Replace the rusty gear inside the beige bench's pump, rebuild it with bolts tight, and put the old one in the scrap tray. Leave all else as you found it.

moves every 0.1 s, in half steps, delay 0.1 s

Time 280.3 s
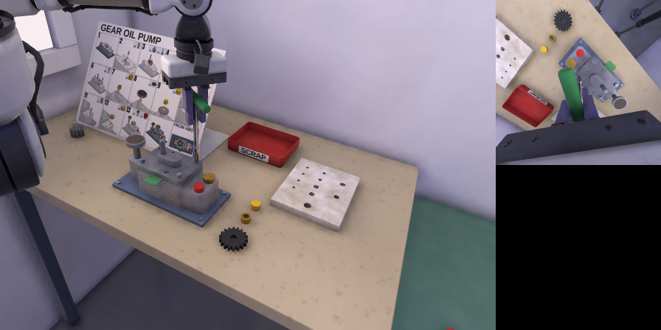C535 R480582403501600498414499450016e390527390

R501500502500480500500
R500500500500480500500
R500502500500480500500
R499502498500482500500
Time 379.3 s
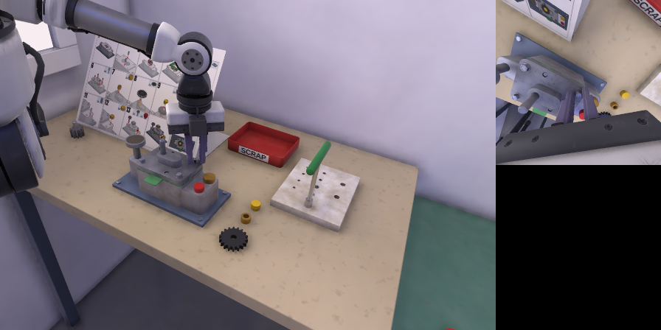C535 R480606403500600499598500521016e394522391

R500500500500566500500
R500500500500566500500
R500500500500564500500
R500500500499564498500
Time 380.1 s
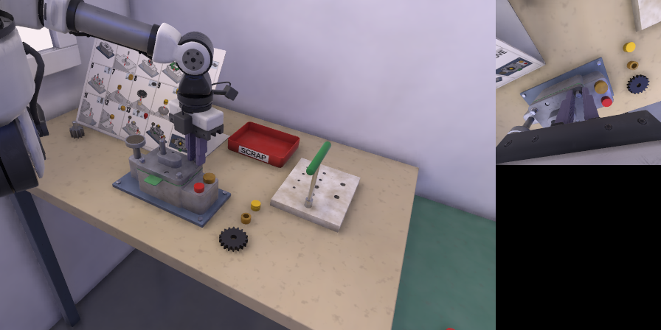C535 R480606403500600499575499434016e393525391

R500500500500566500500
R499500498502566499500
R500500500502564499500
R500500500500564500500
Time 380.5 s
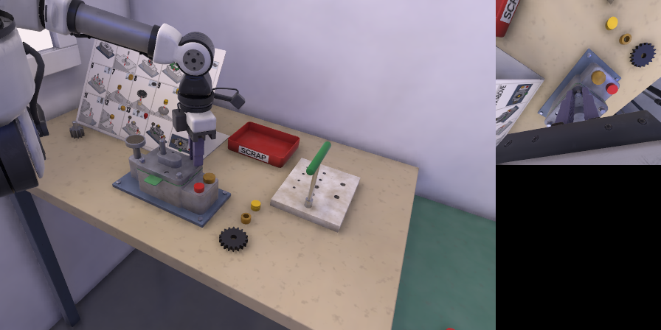C535 R480606403499600499537500407016e393526391

R500500500500566500500
R500500500500566500500
R501500502500566500500
R503500501500566500500
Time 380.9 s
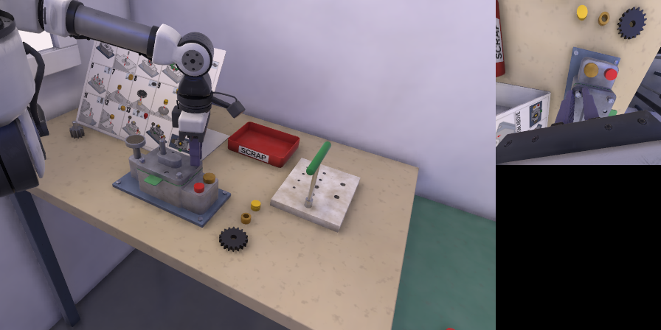C535 R480606403499600500492500400016e393527391

R500500500500558500500
R500500500500534500500
hold
R500500500
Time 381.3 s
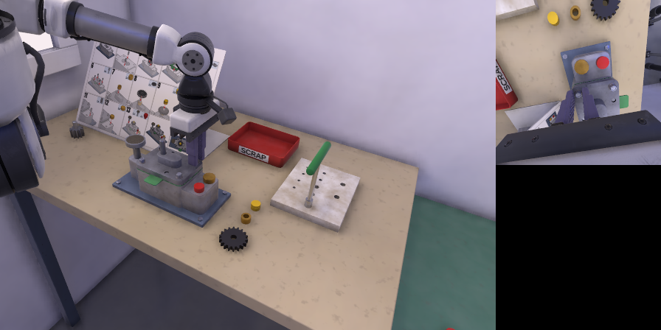C535 R480606403499600500455500411016e393528391

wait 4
R500500500500500500497
hold
hold
R500500500500500500497
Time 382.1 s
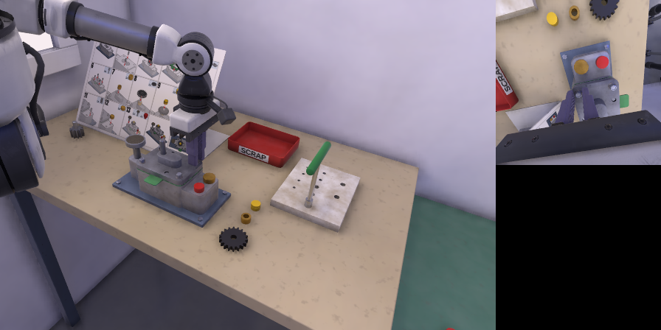C535 R480606403499600500455500411013e393528391

hold
R500500500500500500497
hold
hold
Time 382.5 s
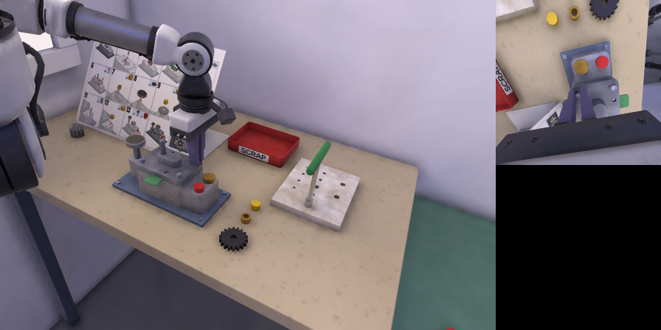C535 R480606403499600500455500411009e393528391

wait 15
R500500500500490500500
R500500500500460500500
R500500500500432500500
R500500500500418500500
R500500500498416501500
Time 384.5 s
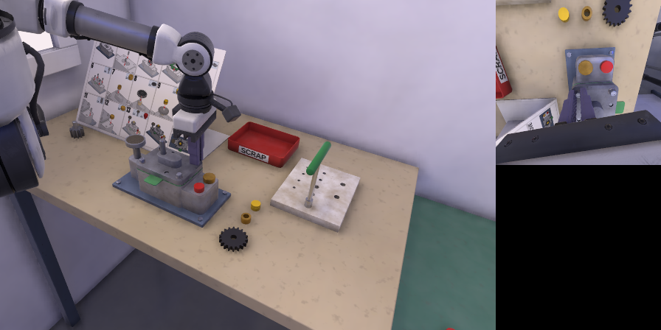C535 R480606403499600500478500402009e393527391

R500500500498416501500
R500500500500416500500
R500500500500416500500
R500500500500414500500
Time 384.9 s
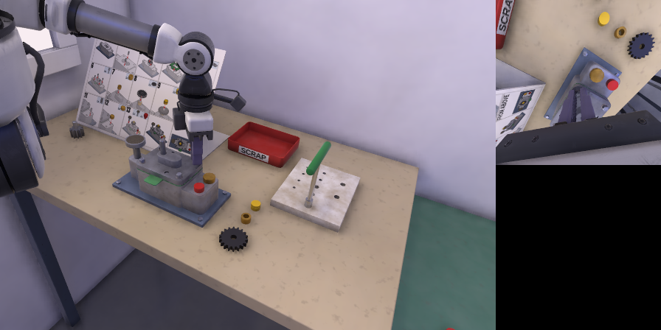C535 R480606403499600499537499407009e394525391

R500500500500414500500
R500500500500416500500
R500500500500416500500
R500500500500416500500
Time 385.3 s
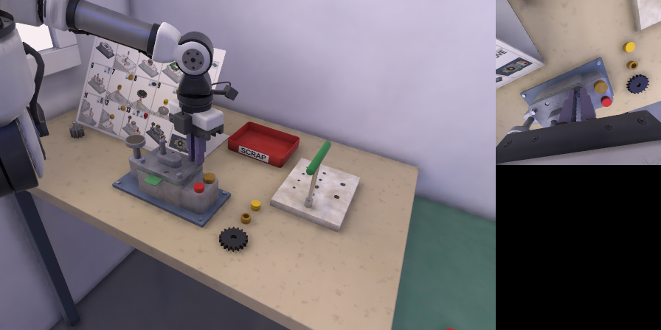C535 R480606403500600499583499444009e394523391

R500500500500416500500
R500500500500414500500
R500500500500414500500
R500500500500416500500
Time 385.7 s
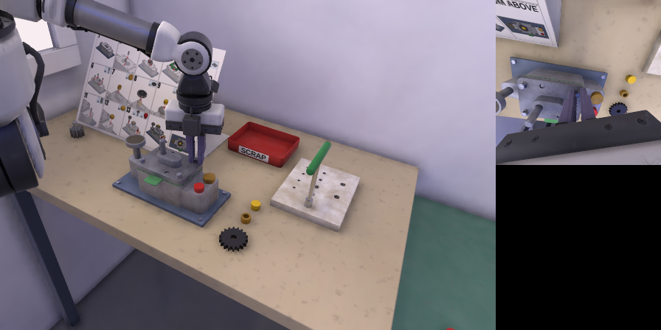C535 R480606403501600499600499500009e394520390

R500500500498416501500
R500500500498416501500
R500500500500416500500
R500500500500416500500
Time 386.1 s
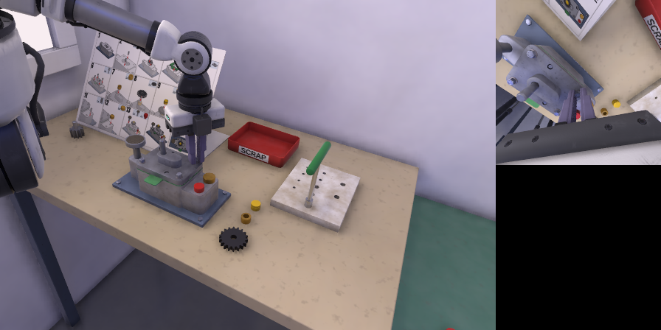C535 R480606403501600499583500557009e395517390

R500500500500424500500
R500500500500454500500
hold
hold
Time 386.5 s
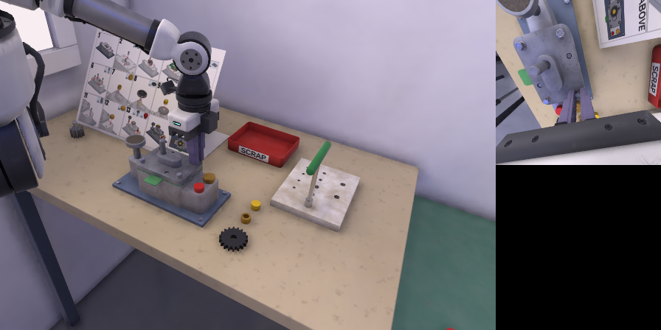C535 R480606403502600500546499589009e396515389

R500500500500500500500
hold
R500498500
R500496500
R500500500
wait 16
R500500500500500500507
hold
hold
hold
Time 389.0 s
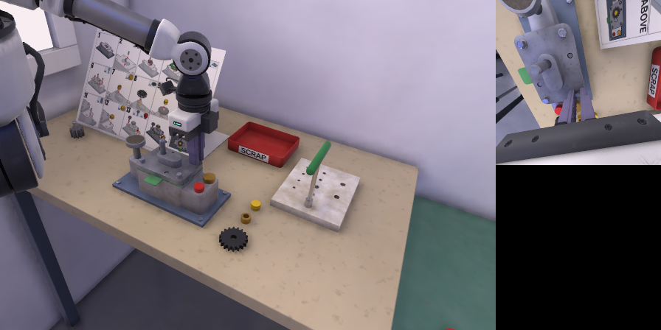C535 R480606403502600500545499589009e396514389

hold
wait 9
R500500500500506500500
R500500500500528500500
R500500500500552500500
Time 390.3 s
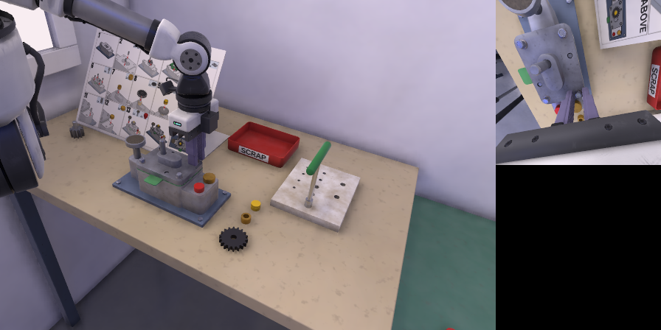C535 R480606403502600500546499589016e396515389

R500500500500564500500
R500500500500566500500
R500500500500566500500
R500500500500566500500
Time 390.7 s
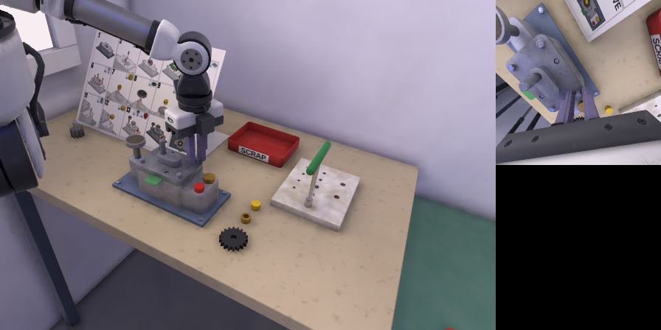C535 R480606403501600499578500563016e395517390

R500500500500564500500
R500500500500564500500
R500500500500566500500
R500500500500566500500
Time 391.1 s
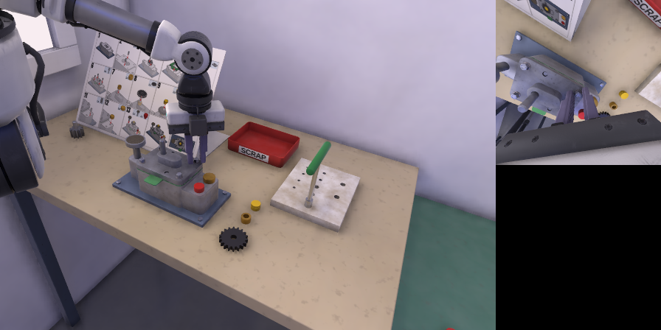C535 R480606403501600499598500522016e395519390

R500500500500566500500
R500500500500566500500
R500500500500566500500
R500500500500566500500
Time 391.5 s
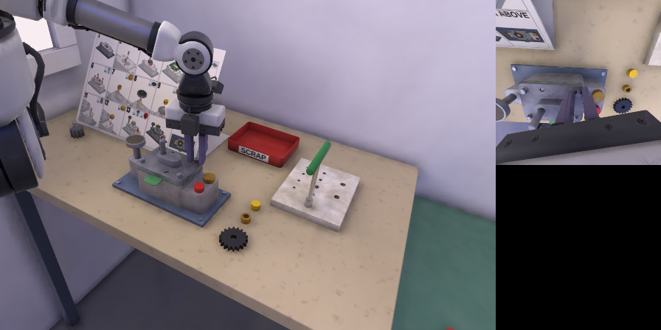C535 R480606403500600498598500481016e395520391

R500500500499566498500
R500500500499564498500
R500500500500564500500
R500500500500566500500
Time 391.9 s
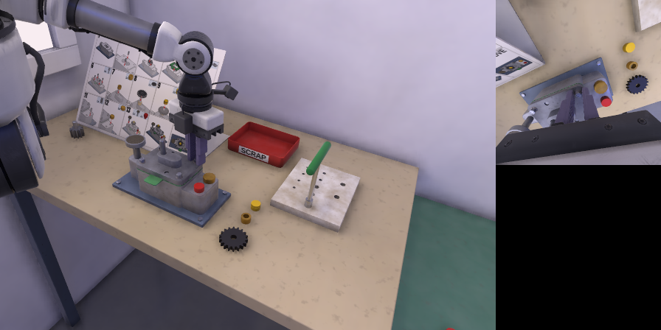C535 R480606403500600498576499435016e394522391

R499500498500566500500
R498500501502566499500
R500500500502566499500
R500500500500566500500
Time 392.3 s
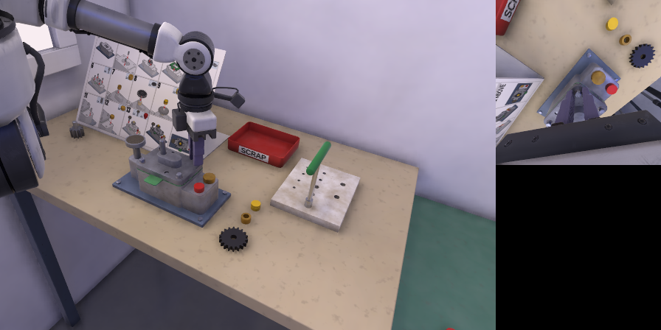C535 R480606403499600499538499408016e394524391

R500500500500564500500
R500500500500564500500
R500500500500566500500
R500500500500566500500
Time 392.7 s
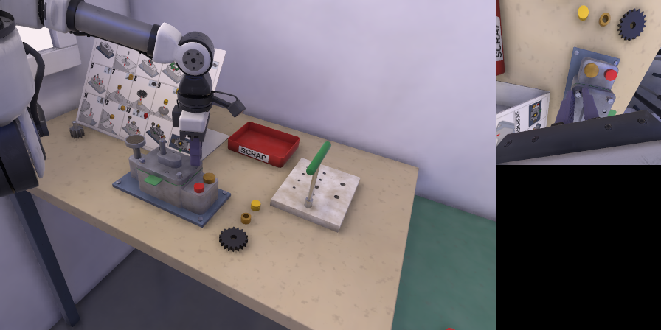C535 R480606403499600500493499400016e393525391

R500500500500560500500
R500500500500538500500
hold
hold
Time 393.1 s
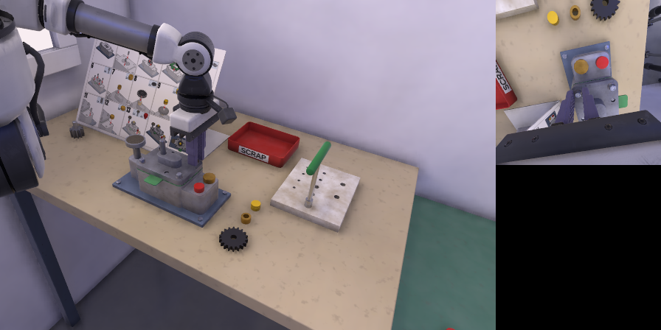C535 R480606403499600500455499411016e393526391

R501500502
hold
hold
hold
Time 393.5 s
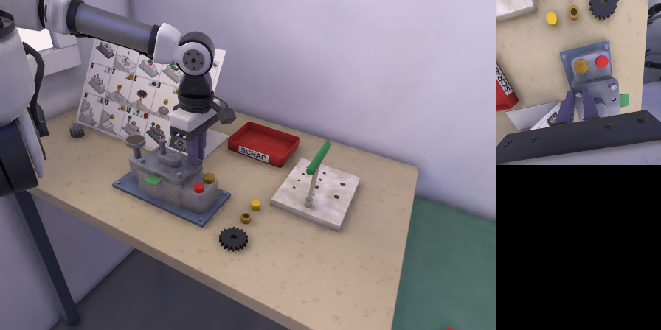C535 R480606403499600500455499411016e393526391

R500500500500500500497
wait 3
R500500500500500500497
R500500500500500500497
R500500500500500500497
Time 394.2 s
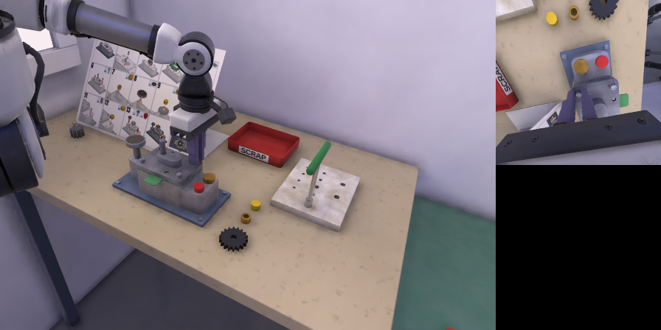C535 R480606403499600500455499411010e393526391

hold
R500500500500500500497
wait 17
R500500500500492500500
R500500500500464500500
R500500500500434500500
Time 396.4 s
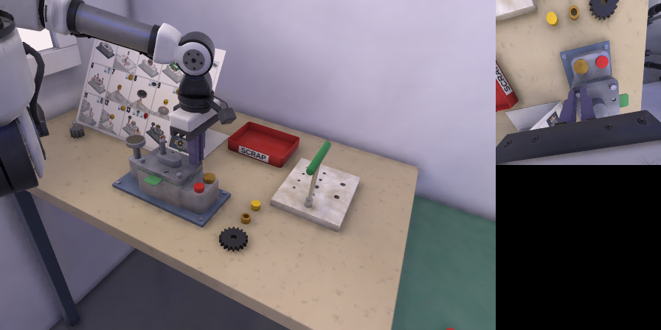C535 R480606403499600500456499410009e393526391

R500500500500418500500
R500500500500414500500
R500500500500416500500
R500500500500416500500
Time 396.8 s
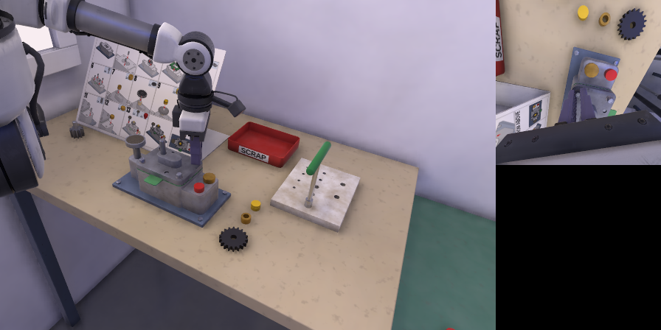C535 R480606403499600499506499400009e394524391

R500500500500416500500
R500500500500414500500
R500500500500414500500
R500500500500416500500
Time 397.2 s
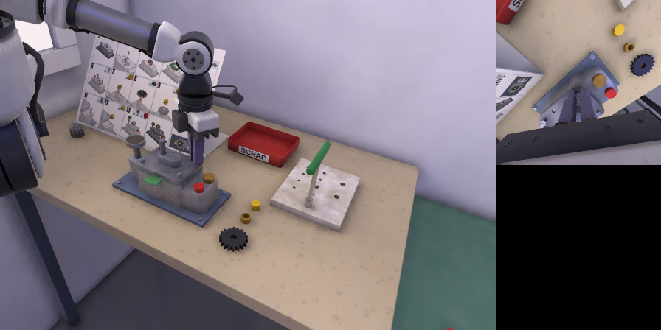C535 R480606403500600499561499421009e394522391

R500500500500416500500
R500500500498416501500
R500500500498416501500
R500500500500414500500
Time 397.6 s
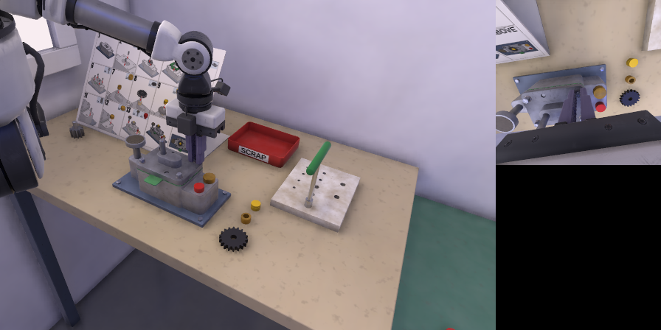C535 R480606403500600498595499469009e395519390

R500500500500414500500
R500500500500416500500
R500500500500416500500
R500500500500416500500
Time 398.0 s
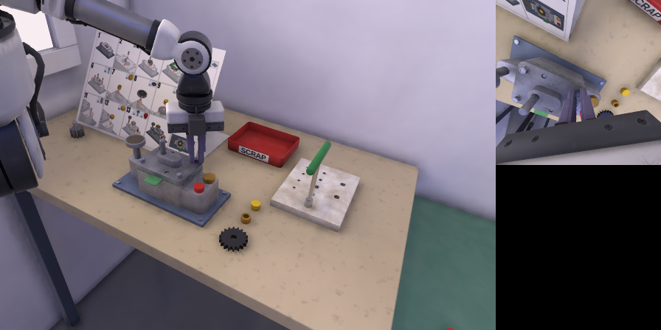C535 R480606403501600499596499528009e396516390

R500500500500416500500
R500500500500416500500
R500500500500422500500
R500500500500450500500
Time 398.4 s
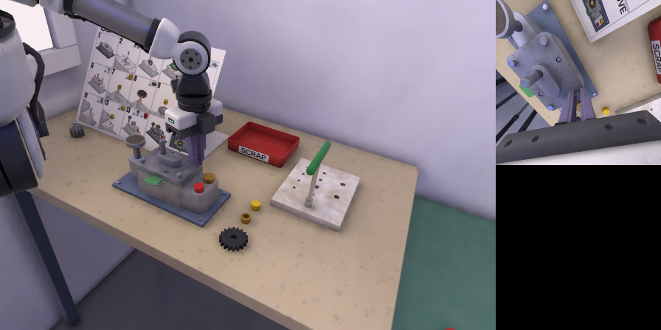C535 R480606403502600500563499577009e397512389

hold
hold
R500500500500500500500
hold
Re496508500
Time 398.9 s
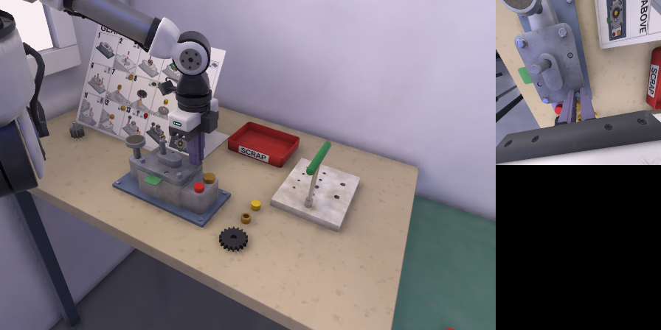C535 R480606403502600500545499589009e397511388

R500498500e492514503
hold
R500500500
hold
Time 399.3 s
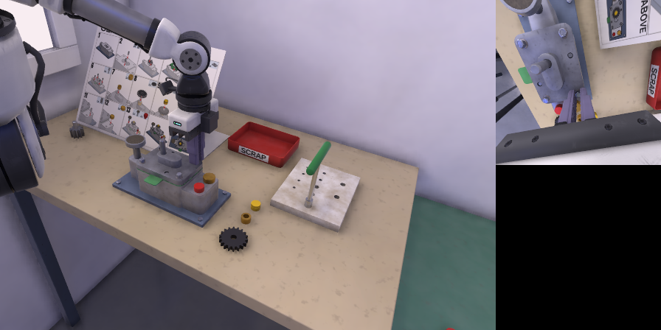C535 R480606403502600500545499589009e396513389

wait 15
R500500500500500500507
hold
hold
hold
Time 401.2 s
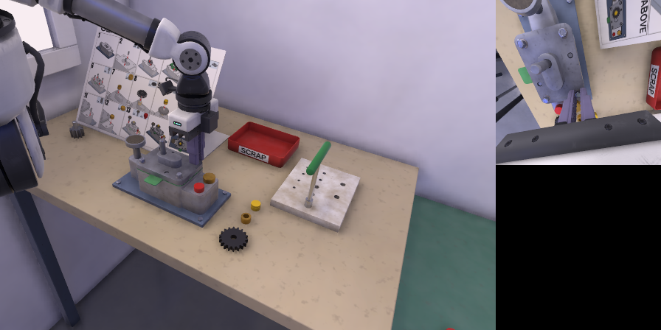C535 R480606403502600500545499589012e396513389

hold
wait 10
Re498510504
R500500500501500502500e496516505
R500500500499500503500
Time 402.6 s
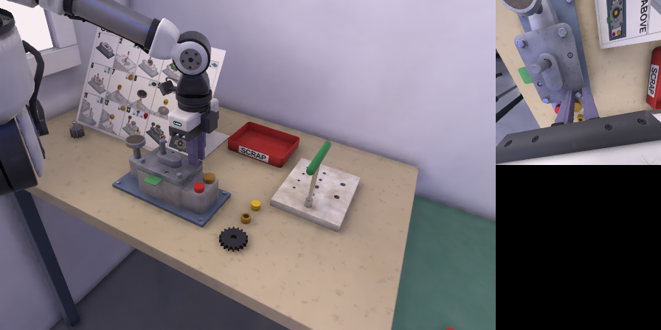C535 R480606403502600500545499589016e396513389

Re498516504
hold
R500502500501500502500e497512502
R500500500
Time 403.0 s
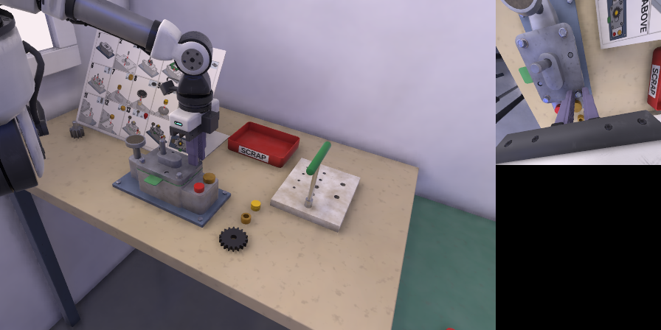C535 R480606403501600500545500589016e396516390

hold
hold
R500500500500504500500
R500500500500526500500
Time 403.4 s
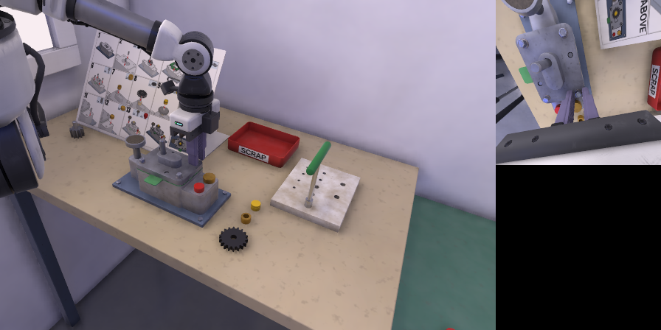C535 R480606403500600500545500589016e396517390

R498500501500550500500
R498500501500562500500
R498500501500566500500
R500500500500566500500
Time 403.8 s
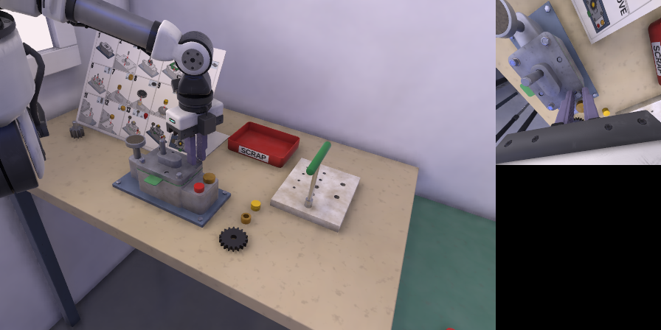C535 R480606403500600500572500569016e395518390

R500500500500566500500
R501500502500566500500
R501500502500566500500
R500500500500564500500
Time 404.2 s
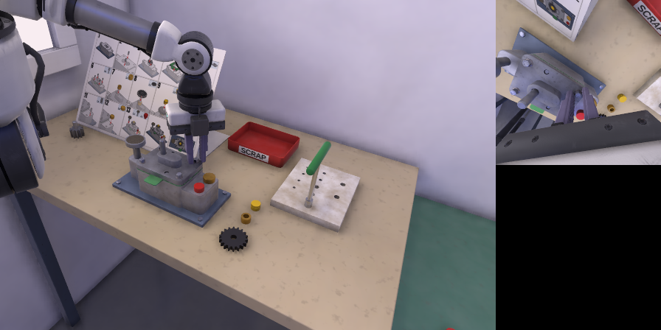C535 R480606403500600500594500534016e395520390

R500500500500564500500
R500500500500566500500
R500500500500566500500
R500500500500566500500
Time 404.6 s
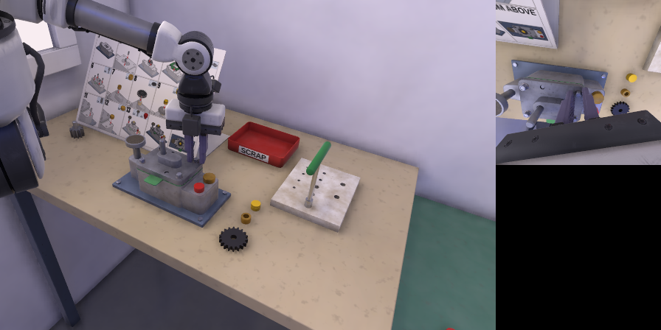C535 R480606403500600500599500483016e394522391

R500500500500566500500
R499500498500566500500
R499502498500564500500
R500502500499564498500
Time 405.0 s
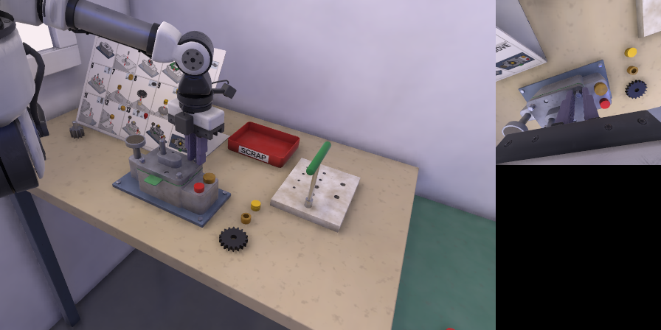C535 R480606403500600500580500440016e394523391

R500500500499566498500
R500500500500566500500
R500500500500566500500
R500500500500566500500
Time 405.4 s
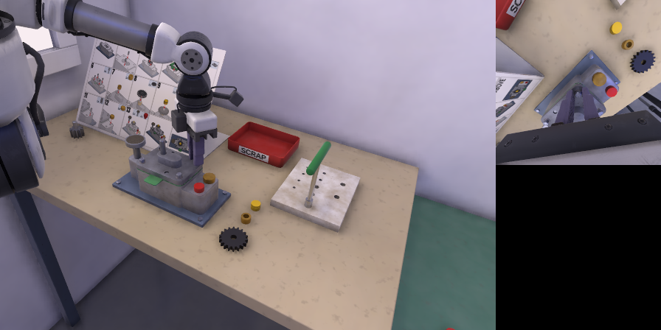C535 R480606403500600500545500411016e393525391

R500500500500566500500
R500500500500566500500
R502500499500566500500
R500500500500566500500
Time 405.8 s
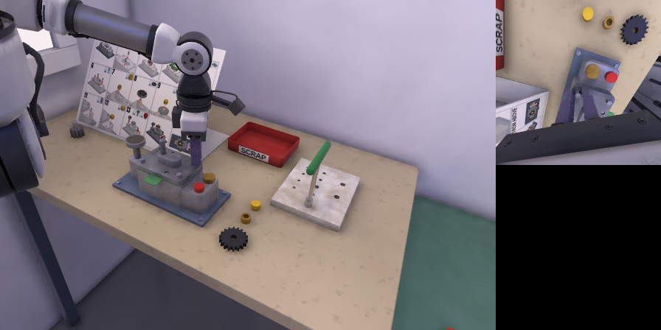C535 R480606403500600499500499400016e393526391

R500500500500566500500
R500500500500560500500
R500500500500538500500
R500500500500516500500
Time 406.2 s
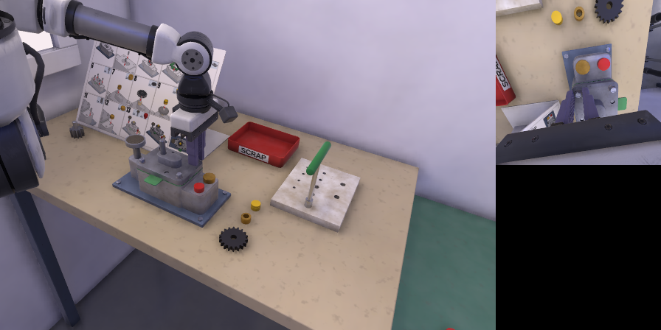C535 R480606403500600500458500409016e393527391

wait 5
R500500500500500500497
hold
hold
hold
